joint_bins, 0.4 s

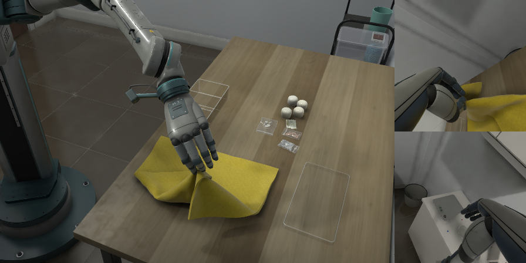R joints 154 18 66 87 84 99 -141, 499 0 354, 0 0 -100, 98 -17 0, 93, tips 15 -10 122, 21 103 119, 4 105 123, -13 105 119, -28 101 98. L joints 125 47 19 48 -25 -28 -32, 711 583 128, 27 33 -90, -96 12 -24, 4, tips 17 -45 116, 21 -63 122, 4 -66 121, -13 -67 120, -28 -68 108. Torso joints 633. Camera 1244 466 658, -75 17 -63, 21 98 1

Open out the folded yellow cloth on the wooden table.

128 128 128 128 128 128 128 255 128 128 128 128 128 128 128 128 128 128 128 128 128 128 128 162 151 126 142 134 62 110 86 127 140 131 128 122 129 128 124 129 128 124 128 128 124 128 128
